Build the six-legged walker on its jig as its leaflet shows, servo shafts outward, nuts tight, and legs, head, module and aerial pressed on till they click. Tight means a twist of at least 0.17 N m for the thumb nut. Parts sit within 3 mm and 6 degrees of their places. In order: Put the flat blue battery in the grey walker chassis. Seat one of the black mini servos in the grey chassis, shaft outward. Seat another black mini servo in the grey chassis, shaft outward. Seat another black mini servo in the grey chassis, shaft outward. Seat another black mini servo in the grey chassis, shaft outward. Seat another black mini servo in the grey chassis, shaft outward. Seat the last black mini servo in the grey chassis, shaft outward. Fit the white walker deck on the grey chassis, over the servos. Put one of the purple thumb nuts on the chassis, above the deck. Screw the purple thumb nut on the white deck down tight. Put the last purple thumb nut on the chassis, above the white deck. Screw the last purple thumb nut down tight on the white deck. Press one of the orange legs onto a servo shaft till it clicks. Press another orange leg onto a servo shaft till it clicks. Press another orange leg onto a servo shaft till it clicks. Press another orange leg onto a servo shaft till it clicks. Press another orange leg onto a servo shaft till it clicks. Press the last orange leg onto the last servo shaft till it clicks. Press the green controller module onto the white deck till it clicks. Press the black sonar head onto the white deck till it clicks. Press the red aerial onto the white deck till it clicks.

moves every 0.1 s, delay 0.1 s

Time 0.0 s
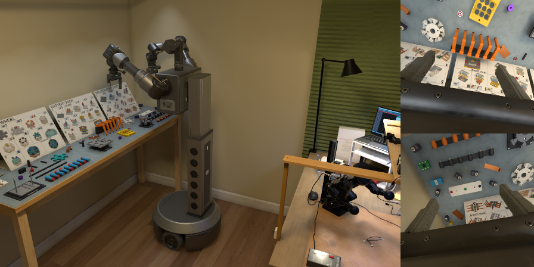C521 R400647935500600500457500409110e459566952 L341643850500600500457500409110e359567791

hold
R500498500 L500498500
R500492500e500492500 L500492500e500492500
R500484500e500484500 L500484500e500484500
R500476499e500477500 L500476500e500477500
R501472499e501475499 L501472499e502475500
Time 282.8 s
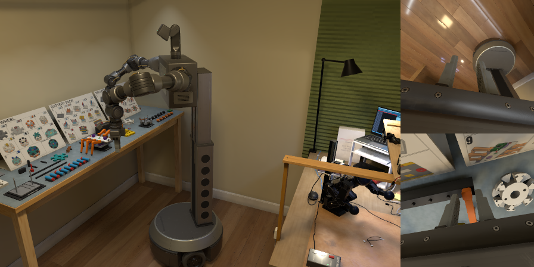C521 R328703870500600500542500591029e374597888 L393675645500600500491500600034e436578612

R500506500
hold
hold
R500499500500500500471
hold
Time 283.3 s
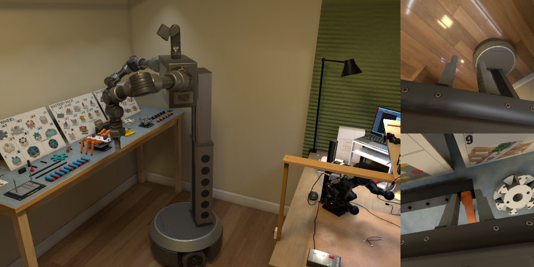C521 R328706870500600500542500591029e373599888 L393675645500600500491500600034e436578612

R500500500
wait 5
R500501500
hold
hold
R500493500
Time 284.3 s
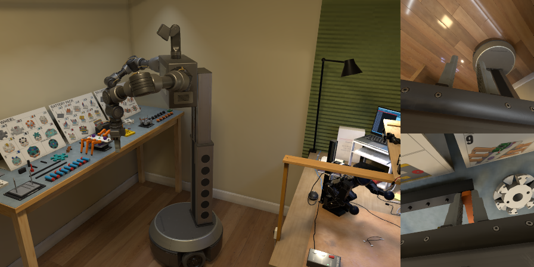C521 R328706870500600500542500591017e373599887 L393675645500600500491500600034e436578612

R500481500
R500462500
R502448497e510474511
R504443485500497500500e508472508
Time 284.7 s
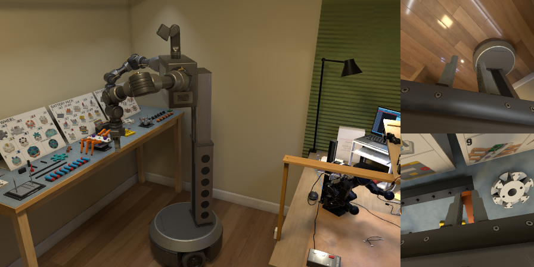C521 R327692869500600500542500591017e376592891 L393675645500600500491500600034e436578612

R506447469500493500500e501475500
R508465451500485499500e491482491
R510482438500478499500e480488479
R512495432500472499500e474493471
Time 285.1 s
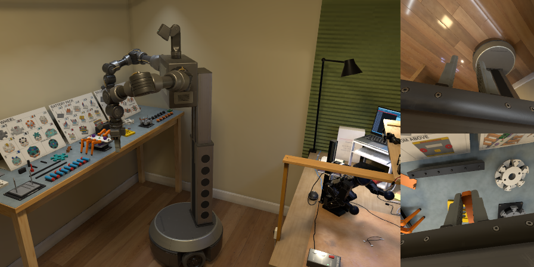C521 R331677852499600500524500597017e373585888 L393675645500600500491500600034e436578612

R512498431500468499500e471494465
R513500430500464500500e470495461
R513500431499463500500e471496458
R513500431499462500500e471496451
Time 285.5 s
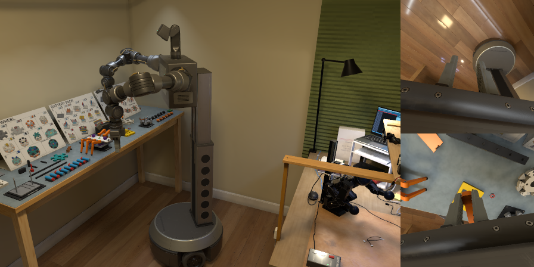C521 R335677827499600501483499598017e364583877 L393675645500600500491500600034e436578612

R512500431500462499500
R512500431500463500500
R512500431500465500500
R513500432499467500500
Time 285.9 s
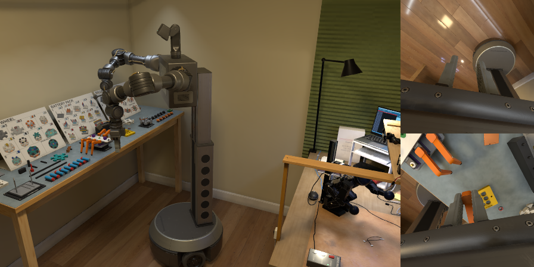C521 R340677799499600500435499576017e353581855 L393675645500600500491500600034e435578612

R513503433499471499500e487499437
R511514438500478500500
R509528445500484500500
R506545465500491500500
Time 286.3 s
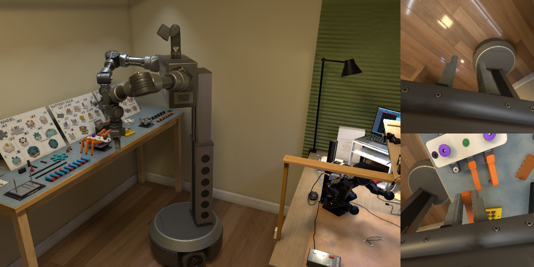C521 R345681773500600501412500547017e347582830 L393675645500600500491500600034e436578612

R502553485
R500545500
R500530503
R500514503
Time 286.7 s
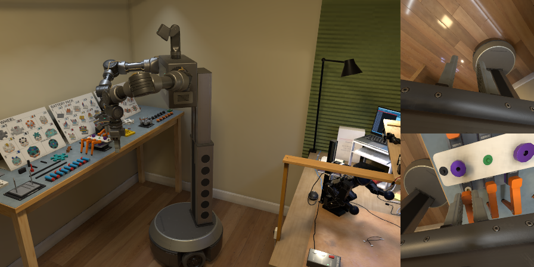C521 R346699766500600501409500542017e347596817 L393675645500600500491500600034e436578612

R501505501
hold
hold
hold
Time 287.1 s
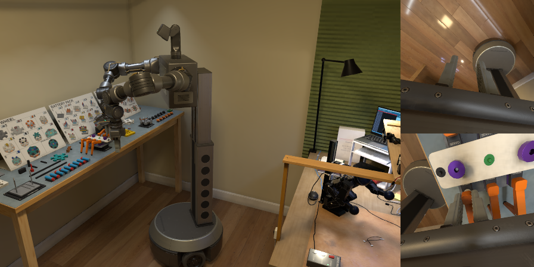C521 R346701766500600500409500542017e347599818 L393675645500600500491500600034e436578612

hold
R499499501
hold
hold
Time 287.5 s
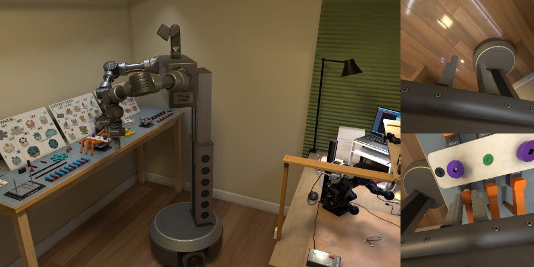C521 R346701767500600500409500542017e347599818 L393675645500600500491500600034e436578612

hold
R500500501
hold
R500501501499500501500
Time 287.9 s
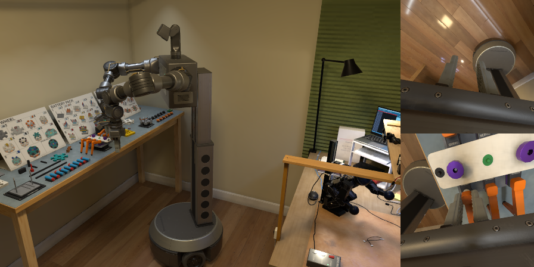C521 R346701767500600500409500542017e347599818 L393675645500600500491500600034e436578612

R500502500497501502500
R501504500496501502500
R501505500
R500506500
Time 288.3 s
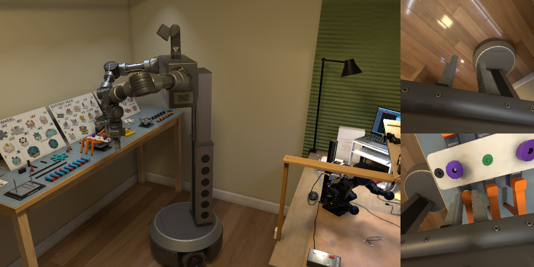C521 R346702767498600497410499543017e347600820 L393675645500600500491500600034e436578612

R500507500
R500507500
R500507501
R500509501
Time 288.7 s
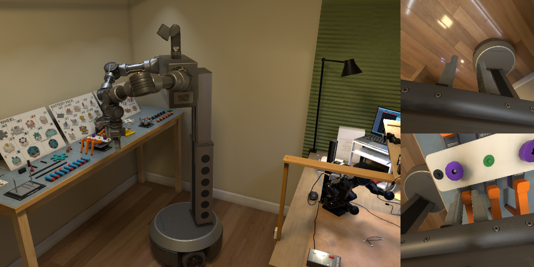C521 R346704767498600497410499543017e347601820 L393675645500600500491500600034e436578612

R500511500
R499510500
R499509500
R499507500
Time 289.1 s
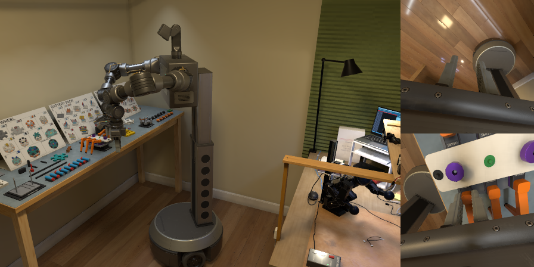C521 R346704767497600496410499543017e347602820 L393674646500600500491500600034e436578612

R499505500
R499503500
R499500500
hold
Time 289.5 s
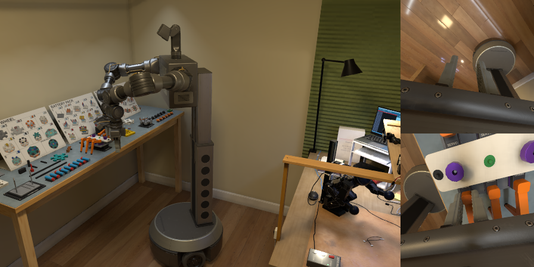C521 R346704767498600497410499543017e347601820 L393675645500600500491500600034e436578612

hold
R500500500
hold
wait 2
R500500500500500500512
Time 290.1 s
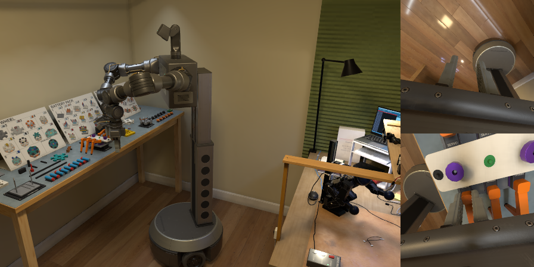C521 R346704767498600497410499543017e347601820 L393675645500600500491500600034e436578612

hold
hold
hold
R500499500
hold
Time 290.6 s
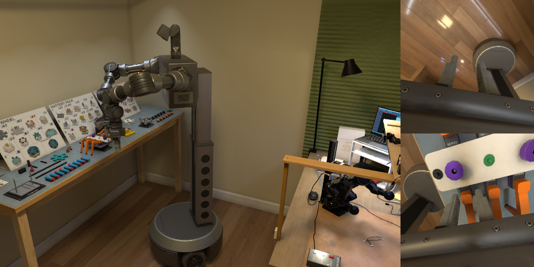C521 R346704767498600497410499543029e347601820 L393675645500600500491500600034e436578612

hold
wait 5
R501500499
hold
hold
